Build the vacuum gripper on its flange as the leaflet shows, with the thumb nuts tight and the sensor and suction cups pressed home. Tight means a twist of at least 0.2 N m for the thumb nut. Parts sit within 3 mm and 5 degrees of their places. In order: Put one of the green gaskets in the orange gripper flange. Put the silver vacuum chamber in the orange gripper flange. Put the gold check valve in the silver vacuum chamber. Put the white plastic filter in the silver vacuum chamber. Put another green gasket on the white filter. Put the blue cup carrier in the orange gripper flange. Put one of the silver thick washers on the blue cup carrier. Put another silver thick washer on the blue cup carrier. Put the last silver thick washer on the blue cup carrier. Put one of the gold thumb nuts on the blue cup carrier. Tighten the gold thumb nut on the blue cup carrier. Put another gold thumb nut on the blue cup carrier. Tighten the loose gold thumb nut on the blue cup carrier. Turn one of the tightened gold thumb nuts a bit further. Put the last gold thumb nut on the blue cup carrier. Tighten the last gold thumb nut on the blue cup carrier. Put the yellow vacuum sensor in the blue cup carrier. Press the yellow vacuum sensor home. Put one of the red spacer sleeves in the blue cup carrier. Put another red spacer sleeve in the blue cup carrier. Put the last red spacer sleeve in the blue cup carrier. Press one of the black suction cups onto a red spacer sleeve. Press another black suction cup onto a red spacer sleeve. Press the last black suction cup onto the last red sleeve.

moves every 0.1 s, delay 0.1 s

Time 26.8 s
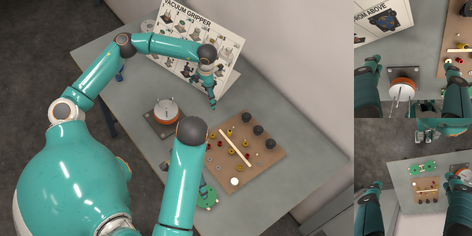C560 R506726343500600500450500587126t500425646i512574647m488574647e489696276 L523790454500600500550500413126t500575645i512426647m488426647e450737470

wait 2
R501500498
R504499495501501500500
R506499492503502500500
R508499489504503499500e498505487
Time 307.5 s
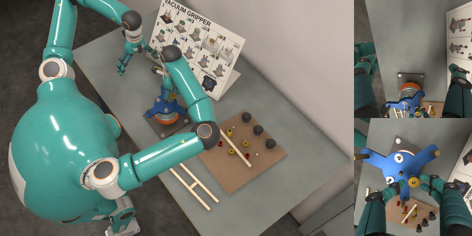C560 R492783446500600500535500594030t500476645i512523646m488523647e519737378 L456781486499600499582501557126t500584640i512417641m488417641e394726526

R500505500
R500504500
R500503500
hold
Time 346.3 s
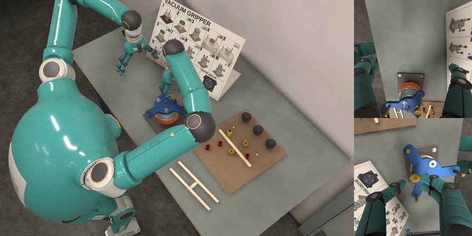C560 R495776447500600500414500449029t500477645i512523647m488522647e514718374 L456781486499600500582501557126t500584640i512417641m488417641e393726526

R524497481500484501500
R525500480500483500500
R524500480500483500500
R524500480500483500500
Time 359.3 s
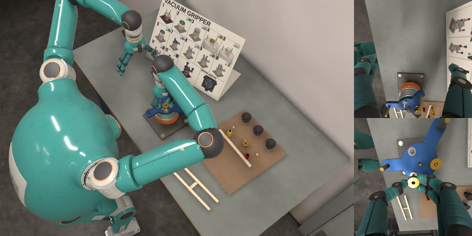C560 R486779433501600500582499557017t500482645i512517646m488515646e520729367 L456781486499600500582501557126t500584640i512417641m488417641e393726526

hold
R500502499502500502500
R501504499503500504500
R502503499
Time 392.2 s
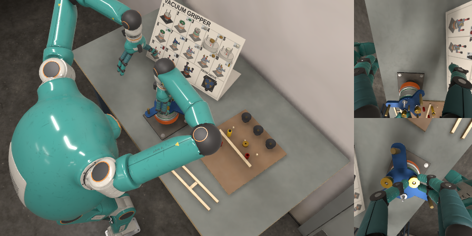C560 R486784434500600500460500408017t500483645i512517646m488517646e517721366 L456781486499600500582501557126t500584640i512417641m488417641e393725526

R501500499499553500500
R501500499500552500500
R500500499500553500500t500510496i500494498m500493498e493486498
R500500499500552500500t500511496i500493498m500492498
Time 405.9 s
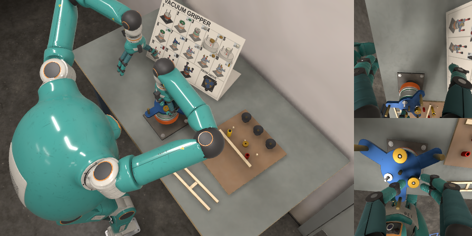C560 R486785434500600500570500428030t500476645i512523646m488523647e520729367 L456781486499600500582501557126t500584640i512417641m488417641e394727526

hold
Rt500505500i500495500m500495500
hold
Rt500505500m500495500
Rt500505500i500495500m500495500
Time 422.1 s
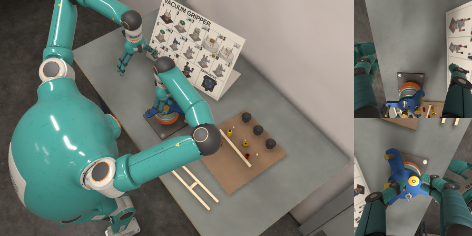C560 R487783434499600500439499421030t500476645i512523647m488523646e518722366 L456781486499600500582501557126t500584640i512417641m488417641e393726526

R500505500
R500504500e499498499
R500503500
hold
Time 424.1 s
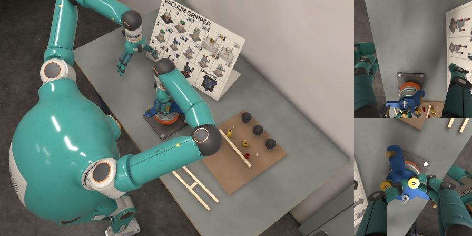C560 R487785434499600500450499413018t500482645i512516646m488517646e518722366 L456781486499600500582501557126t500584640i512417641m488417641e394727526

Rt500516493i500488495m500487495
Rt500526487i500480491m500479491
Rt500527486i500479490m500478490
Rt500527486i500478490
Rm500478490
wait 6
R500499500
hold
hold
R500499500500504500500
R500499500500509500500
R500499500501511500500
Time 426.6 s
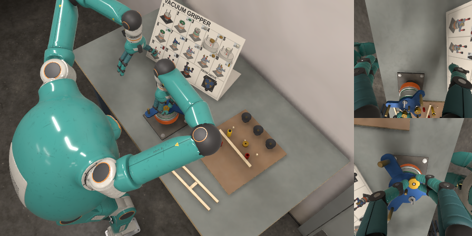C560 R487785434500600500426500433015t500483644i512513646m488517646e517720365 L456781486499600500582501557126t500584640i512417641m488417641e394727526

R499499502501502500500i500484493m500475489
hold
hold
Rt500520491i500488495m500481492
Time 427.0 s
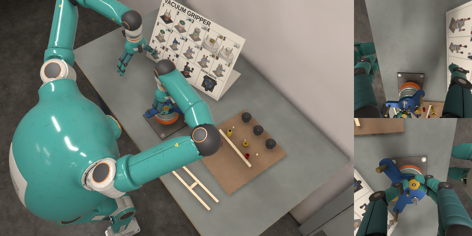C560 R487785433500600500417500444015t500483644i512512645m488518646e517720365 L456781486499600500582501557126t500584640i512417641m488417641e394727526

Rt500507497i500496498m500493498
Rt500499500i500501500m500501500
Rt500498500i500502500m500502500
Rt500497500i500503500m500503500
Rt500497500i500503500m500503500
Rt500497500i500503500
Rt500499500i500501499m500501500
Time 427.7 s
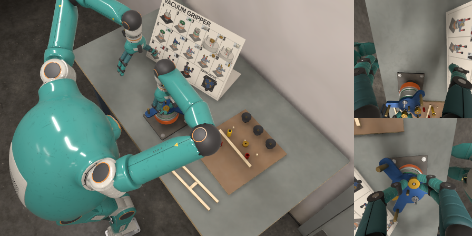C560 R487785434500600500417500444021t500480644i512516646m488521647e517720365 L456781486499600500582501557126t500584640i512417641m488417641e394727526

R500500500
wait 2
Ri500499499
hold
R500497500
R500494500i500499500
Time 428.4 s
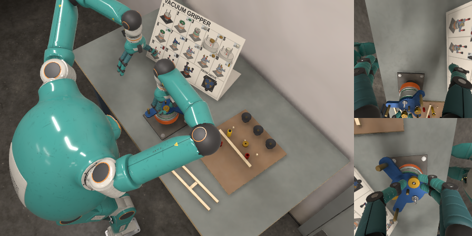C560 R487785434500600500417500444024t500479645i512518645m488523647e517720365 L456781486499600500582501557126t500584640i512417641m488417641e394727526

R500492500500496500500
R500491501500491500500i500502501
R501491503500487500500t500499500i500504501
R502492504500485500500t500498501i500505501
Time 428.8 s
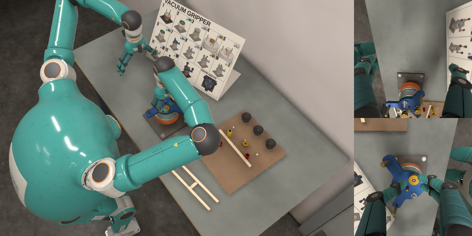C560 R487781434500600501423500437024t500479645i512518645m488523647e517719365 L456781486499600500582501557126t500584640i512417641m488417641e394727526

R502496506500484500500i500504501
R502498507500483500500t500498501
R503500507499483500500e499502507
R503500508500483500500 Le499497500
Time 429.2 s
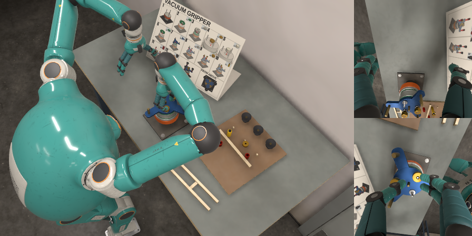C560 R488779436500600500438500422028t500477645i512522646m488523647e517720367 L456781486499600500582501557126t500584640i512417641m488417641e394727526

R503500508500483500500
R503500509500483500500
R503503508500483500500
R504499509501483500500
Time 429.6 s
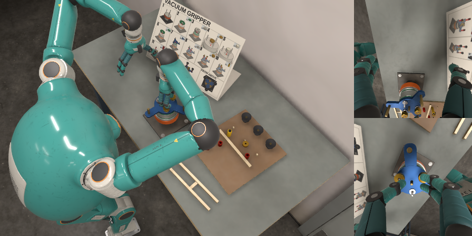C560 R489780440499600500463499407029t500476646i512522646m488523647e516721370 L456781486499600500582501557126t500584640i512417641m488417641e394726526

R503499508500484500500
R503500508500484500500
R504500509500483500500
R504500509500483500500
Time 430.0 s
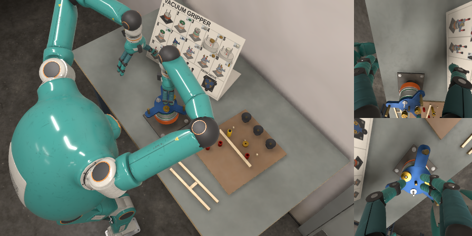C560 R490779443499600500483500401029t500476646i512522646m488523647e516723373 L456781486499600500582501557126t500584640i512417641m488417641e394726526

R503500507500484500500
R502501505501484500500
R501505504500484500500
R502509504500486500500
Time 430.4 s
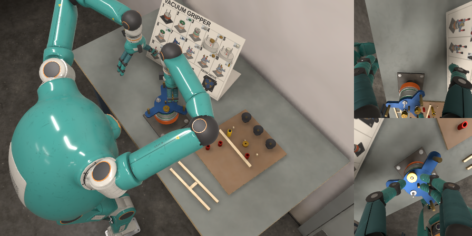C560 R492780446499600500512500401029t500476646i512522646m488523647e517726375 L456781486499600500582501557126t500584640i512417641m488417641e394726526

R502509503500490500500
R500507501500493500500
R499506500500496499500
R500506499
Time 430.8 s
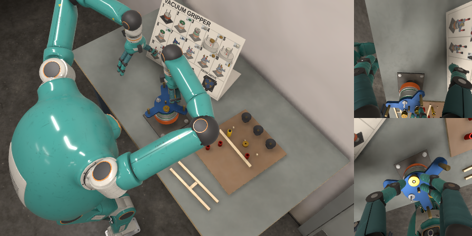C560 R492783447499600499526500403029t500476646i512522646m488523647e517728377 L456781486499600500582501557126t500584640i512417641m488417641e394726526

hold
R500501500
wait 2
Rt500505500i500496500m500495500
R500501500
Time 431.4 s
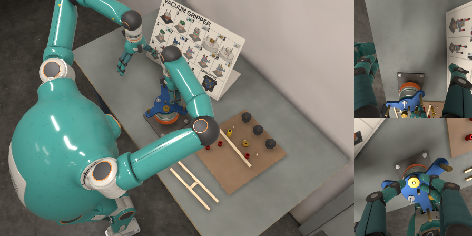C560 R492785447500600500526500403029t500476646i512522646m488523647e517729377 L456781486499600500582501557126t500584640i512417641m488417641e394726526

Rt500505500i500495500m500495500
Rt500505500i500495500m500495500
Rt500501500i500495500m500495500
Rt500502500i500499500m500499500
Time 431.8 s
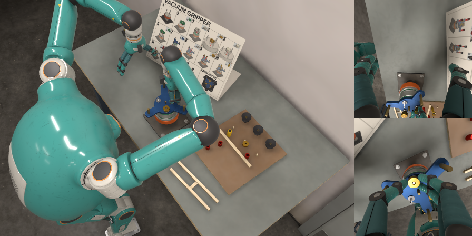C560 R492785447500600500526500403019t500481646i512518647m488517647e517729377 L456781486499600500582501557126t500584640i512417641m488417641e394726526

Rt500512495i500492497m500491496
Rt500523489i500484493m500483493
Rt500530484i500478490m500478490
Rt500528485
Rt500528485m500478490
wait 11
R501499500501516500500
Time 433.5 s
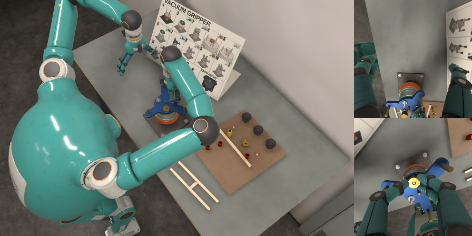C560 R492785447500600499526499403015t500484645i512516646m488516646e517729377 L456781486499600500582501557126t500584640i512417641m488417641e394726526

R501499500501530500500
R500499500500523500500
hold
hold
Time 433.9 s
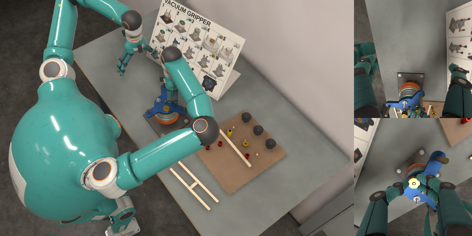C560 R492785447500600500498500400015t500484645i512515646m488516646e517728377 L456781486499600500582501557126t500584640i512417641m488417641e394726526

hold
R500499500500516500500
R500499499500532500500
R500499499500538500500
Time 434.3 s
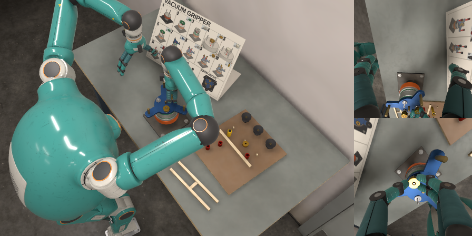C560 R492785447500600500489500401015t500484645i512515646m488516646e517728377 L456781486499600500582501557126t500584640i512417641m488417641e394726526

R500499499500536500500
R500499499500523500500
hold
hold
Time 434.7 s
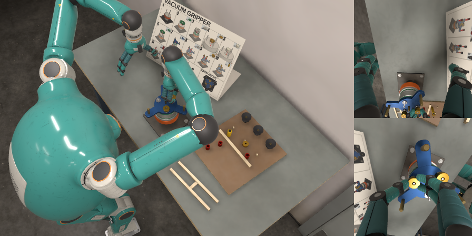C560 R493785447500600500446500416015t500484645i512515646m488516646e516726376 L456781486499600500582501557126t500584640i512417641m488417641e394726526

R499499500
R499499500500503500500
R499499500500515500500e498494499
R500500500500527500500
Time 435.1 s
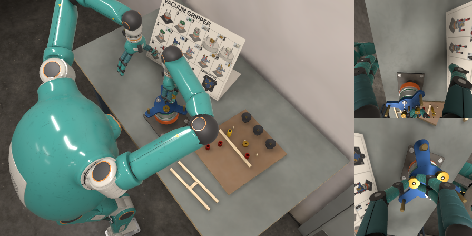C560 R493785447500600500444500417015t500484645i512515646m488516646e516726376 L456781486499600500582501557126t500584640i512417641m488417641e394726526

R500500500500533500500
R499499500500532500500
R499499500500521500500
Rt500527486m500476490
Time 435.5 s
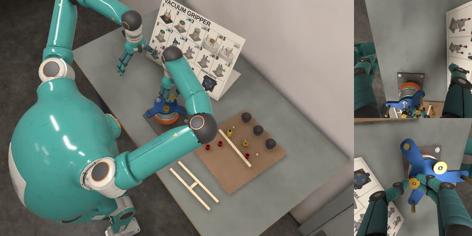C560 R493785447500600500417500444015t500484645i512515646m488516646e515723376 L456781486499600500582501557126t500584640i512417641m488417641e393726526

hold
hold
R499500500500515500500
R499499500500529500500
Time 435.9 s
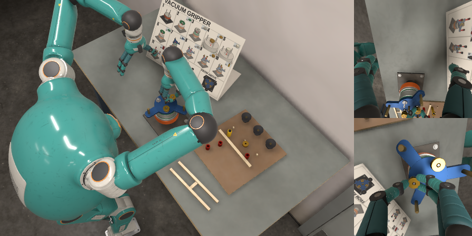C560 R493785447500600500411499454015t500484645i512515646m488516647e515723376 L456781486499600500582501557126t500584640i512417641m488417641e393726526

R499499500500534500500e495490499
R499500500500532500500
R499499502501521499500i500484493m500475488
hold
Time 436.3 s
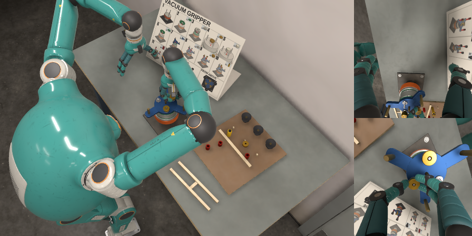C560 R493785446499600500400499496014t500484645i512511645m488517647e514720375 L456781486499600500582501557126t500584640i512417641m488417641e394727526

Ri500488494m500473487
hold
Rt500521490i500491496m500479491
Rt500507497i500497499m500493498
Rt500499500i500501500m500501500
Rt500498500i500502500m500502500
Rt500497500i500503500m500503500
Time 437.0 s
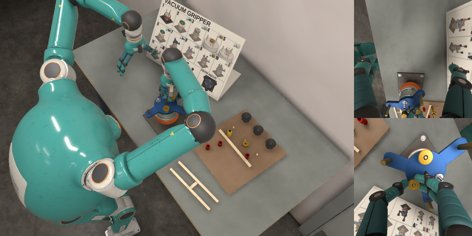C560 R493785446500600500400500503016t500482645i512512645m488519647e514719375 L456781486499600500582501557126t500584640i512417641m488417641e394727526

R500500503500500500500t500498500m500503500
Ri500501499m500502500
hold
hold
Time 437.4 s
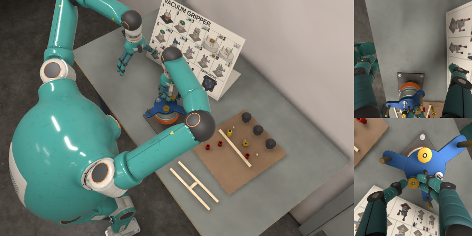C560 R493785447500600500400500504022t500479645i512515646m488522647e513719375 L456781486499600500582501557126t500584640i512417641m488417641e394727526

hold
Ri500499499
R500499501
R500497501i500498499
R500493500
R501488499500499500500
R504478497500492500500
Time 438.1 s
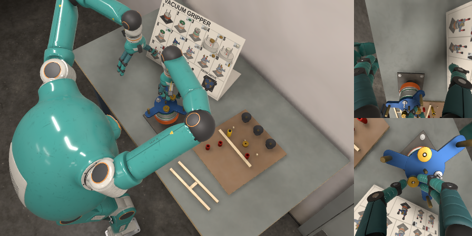C560 R493784447500600500400500503023t500479645i512516645m488522647e513718375 L456781486499600500582501557126t500584640i512417641m488417641e394727526

R508471495500485500500t500499500i500503501
R511479493500482500500i500505502
R513491492500481500500i500506502
R517498491500481500500t500499500
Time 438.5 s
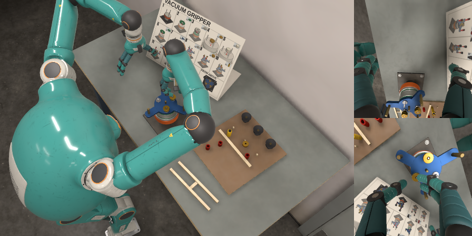C560 R496774445500600500401500485024t500478645i512517645m488522647e513716372 L456781486499600500582501557126t500584640i512417641m488417641e394727526

R520500489500481500500m500499500
R521500488500481500500
R521500488499481500500
R521501489500482500500
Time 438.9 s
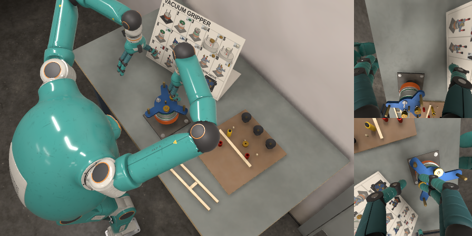C560 R504773441500600501410500457026t500478645i512521646m488522647e516719366 L456781486499600500582501557126t500584640i512417641m488417641e394727526

R521501488500481500500
R521500487500481500500
R521500488500481499500e503503487
R521502488500481499500 Le499497499
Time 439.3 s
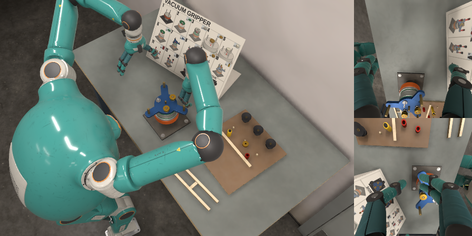C560 R513773435499600500425500434026t500478645i512521646m488521647e519723361 L456781486499600500582501557126t500584640i512417641m488417641e394727526

R522503488500481500500
R521504489500481500500
R520508490499481500500
R520508492500481500500
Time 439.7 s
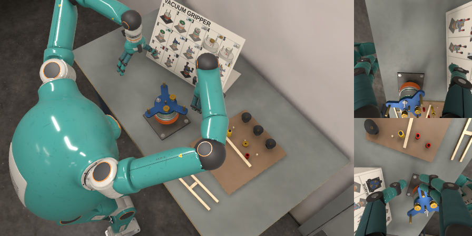C560 R522775430499600500447500415026t500478645i512521646m488521647e520725355 L456781486499600500582501557126t500584640i512417641m488417641e393726526

R520510492500481500500
R521510491500481500500
R521510490500481500500
R520510490500481499500
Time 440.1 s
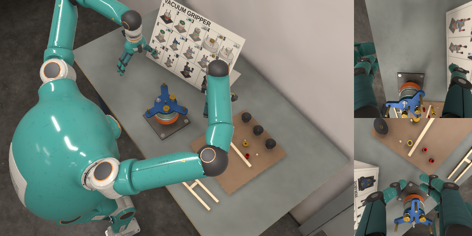C560 R530779426499600500473500404026t500478645i512521646m488521647e522729352 L456781486499600500582501557126t500584640i512417641m488417641e393726526

R520511491500481499500
R520511491500481500500
R521511491500481500500
R521510491500480500500
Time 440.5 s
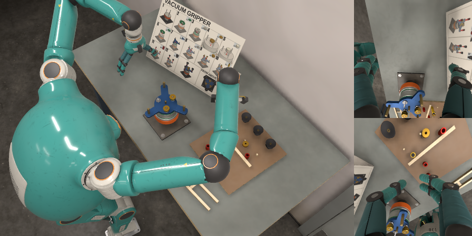C560 R539783422499600500501500400026t500478645i512521646m488521647e524733349 L456781486499600500582501557126t500584640i512417641m488417641e393726526

R521510490500480500500
R521511490500481500500
R520511491501481500500
R520511491501481500500
